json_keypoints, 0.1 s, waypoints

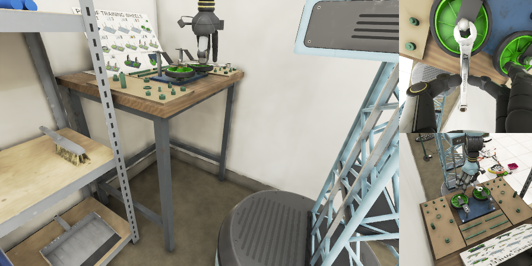R 511 -131 886, 3 -10 -99, 31 -94 11, 9, tips 0 -19 158, 30 94 176, 0 14 161, -30 95 176. Base. Camera 149 585 1012, 40 -78 -49, -88 -48 3
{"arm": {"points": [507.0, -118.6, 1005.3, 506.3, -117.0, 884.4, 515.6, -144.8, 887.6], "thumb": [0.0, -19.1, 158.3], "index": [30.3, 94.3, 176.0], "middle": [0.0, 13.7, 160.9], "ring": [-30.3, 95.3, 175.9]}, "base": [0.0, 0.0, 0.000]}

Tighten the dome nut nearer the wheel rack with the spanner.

{"arm": {"points": [512.5, -113.9, 1005.2, 513.2, -118.3, 884.9, 519.7, -137.1, 887.2], "thumb": [0.0, -12.4, 154.9], "index": [30.3, 95.1, 176.1], "middle": [0.0, 1.7, 153.0], "ring": [-30.3, 95.0, 176.0]}, "base": [-0.1, 0.0, -0.001]}
